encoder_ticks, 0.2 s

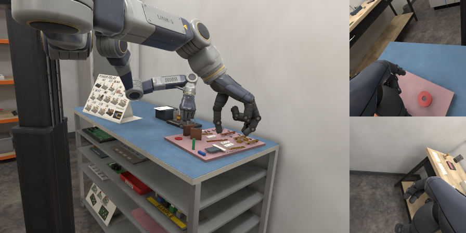R joints 65 98 -94 113 64 -60 58, 492 -241 254, 1 0 -100, 100 0 1, 49, tips 15 14 125, 24 79 126, 6 78 125, -10 40 66, -21 40 60. L joints 71 48 -64 74 79 -109 -90, 384 347 96, -14 0 -99, 1 100 0, 71, tips 15 12 123, 15 -105 124, 6 -44 74, -10 -41 66, -21 -39 60. Torso joints 697. Base. Camera 344 -817 428, 1 97 -25, 100 0 4
2787,3159,978,3332,2779,1365,2703,49,15,14,125,24,79,126,6,78,125,-10,40,66,-21,40,60,2855,2589,1319,2889,2945,812,1025,71,15,12,123,15,-105,124,6,-44,74,-10,-41,66,-21,-39,60,697,0,0,2048

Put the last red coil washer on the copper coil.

2787,3158,977,3333,2778,1365,2703,49,15,14,124,24,79,126,6,78,125,-10,40,66,-22,40,59,2873,2584,1289,2889,2948,832,1015,57,15,-3,124,14,-90,125,6,-44,74,-10,-41,65,-21,-39,59,697,0,0,2048
